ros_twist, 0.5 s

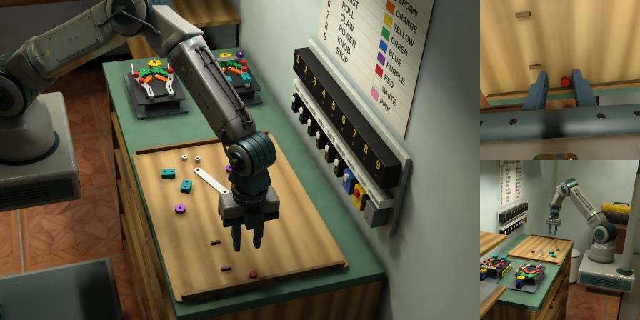R 468 -433 73, 0 0 -100, 100 -3 0, 31. Base. Camera 127 -1375 1038, 26 76 -60, 95 -30 3

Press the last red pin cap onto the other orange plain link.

twist: {linear: {x: 0.006, y: -0.057, z: -0.051}, angular: {x: 0.00, y: 0.00, z: 0.06}}
gripper: {position: 0.031}
cmd_vel: {linear: {x: 0.000, y: 0.000}, angular: {z: 0.000}}
